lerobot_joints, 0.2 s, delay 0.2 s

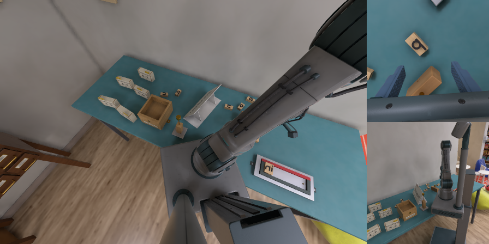R joints 73 17 -1 137 0 26 -90, 152 -322 136, 0 0 -100, -27 96 0, 76. Torso joints 616. Base. Head -12 63. Camera -15 137 747, 44 -9 -89, -21 -98 0
{"j1.pos": 73.0, "j2.pos": 17.0, "j3.pos": -1.0, "j4.pos": 137.2, "j5.pos": 0.2, "j6.pos": 25.7, "j7.pos": -90.0, "grip.pos": 69, "t1.pos": 615.8, "forward.pos": 0.0, "left.pos": 0.0, "turn_left.pos": 0.0, "pan.pos": -12.1, "tilt.pos": 63.1}

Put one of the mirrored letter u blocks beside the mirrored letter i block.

{"j1.pos": 50.1, "j2.pos": 21.0, "j3.pos": -5.0, "j4.pos": 130.2, "j5.pos": 4.1, "j6.pos": 29.0, "j7.pos": -49.8, "grip.pos": 69, "t1.pos": 615.7, "forward.pos": 0.0, "left.pos": 0.0, "turn_left.pos": 0.0, "pan.pos": -12.0, "tilt.pos": 62.9}
